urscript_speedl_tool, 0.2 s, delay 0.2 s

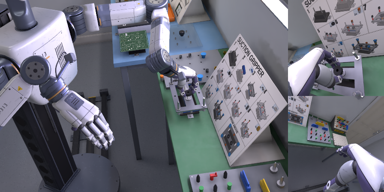R -203 625 605, 0 100 0, 89 0 -45, 96, tips 15 -12 123, 21 106 124, 4 106 125, -13 107 122, -28 104 102. L 94 836 998, 6 100 -1, -82 4 -57, 23, tips 14 -26 124, 24 -64 125, 7 -64 125, -10 -41 62, -21 -40 55. Base. Camera 1754, -6 64 76, 100 10 0

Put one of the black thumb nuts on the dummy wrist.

speedl(in_tool([0.000, 0.000, 0.000, 0.00, 0.00, 0.00]), a=5) # right
rq_move(0) # right
set_thumb([0.000, 0.000, 0.000]) # right
set_index([0.000, 0.000, 0.000]) # right
set_middle([0.000, 0.000, 0.000]) # right
set_ring([0.000, 0.000, 0.000]) # right
set_little([0.000, 0.000, 0.000]) # right
speedl(in_tool([-0.001, 0.000, 0.030, -0.02, 0.02, 0.52]), a=5) # left
rq_move(233) # left
set_thumb([0.000, 0.000, 0.000]) # left
set_index([0.000, 0.000, 0.000]) # left
set_middle([0.000, 0.000, 0.000]) # left
set_ring([0.000, 0.000, 0.000]) # left
set_little([-0.001, 0.000, 0.005]) # left
set_base([0.000, 0.000, 0.00])
